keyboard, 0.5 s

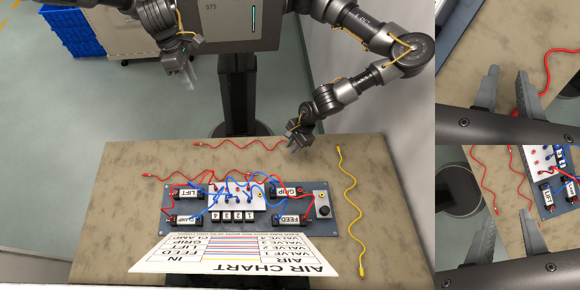R -140 554 536, 20 97 -12, -16 -9 -98, 30. L 196 927 495, -25 96 -14, -39 4 92, 22. Base. Camera 1048, -9 87 49, 99 11 0

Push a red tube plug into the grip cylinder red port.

L> d38 r1 w50 i8 e12 l27
